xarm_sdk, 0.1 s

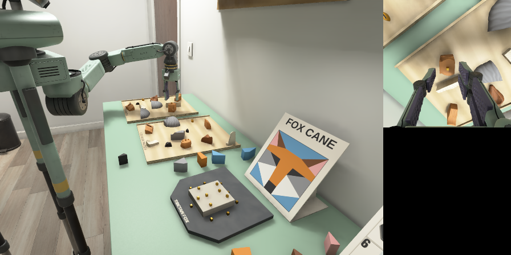R 722 -19 941, 0 0 -100, -53 85 0, 44. Base. Camera 11 -869 1311, 64 62 -45, 71 -71 2
arm.set_servo_cartesian([721.9, -19.3, 941.2, -179.7, 0.0, -148.1])
arm.set_gripper_position(311)
base.move(0.0, 0.0, 0.0)

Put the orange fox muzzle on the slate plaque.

arm.set_servo_cartesian([721.9, -19.2, 938.6, -179.8, 0.1, -148.1])
base.move(-0.1, 0.0, 0.0)
